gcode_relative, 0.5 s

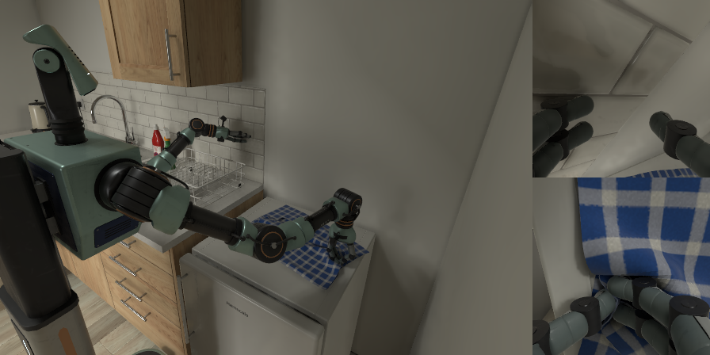R 572 -541 18, 1 -1 -100, 3 100 -1, 0, tips 0 -12 143, 12 -2 144, -12 0 145. L 805 50 302, 73 -63 -25, -49 -75 45, 43, tips 0 31 145, 12 -29 147, -12 -30 147. Camera -232 -759 683, 76 50 -41, 56 -83 2

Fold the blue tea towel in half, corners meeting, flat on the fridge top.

T1 G91 G1 X-0.7 Y0.5 Z3.8
T2 G91 G1 X0.0 Y0.0 Z0.0 A0.0 B0.0 C0.0 S42.8
